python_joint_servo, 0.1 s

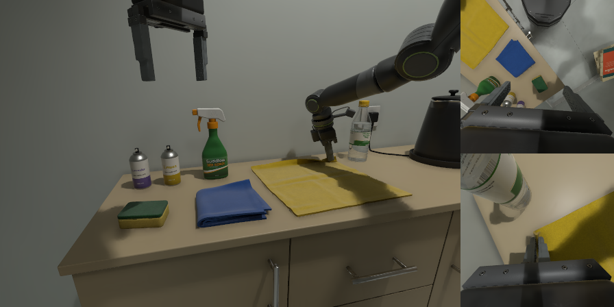R joints 25 35 38 18 -76 -43, 447 -599 25, -20 -24 -95, -42 90 -14, 4. L joints 58 -19 61 -5 -116 26, 599 -42 309, 0 0 -100, 0 100 0, 110. Torso joints 884. Camera 299 244 286, 55 -79 -29, -83 -56 -4
right.servo_j([0.432, 0.620, 0.659, 0.306, -1.330, -0.742])
right.gripper.move(0.004)
left.servo_j([1.009, -0.338, 1.066, -0.090, -2.028, 0.454])
left.gripper.move(0.110)
torso.move(0.884)

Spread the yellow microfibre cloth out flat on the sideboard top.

right.servo_j([0.427, 0.619, 0.668, 0.308, -1.330, -0.745])
right.gripper.move(0.028)
left.servo_j([1.010, -0.337, 1.064, -0.089, -2.027, 0.455])
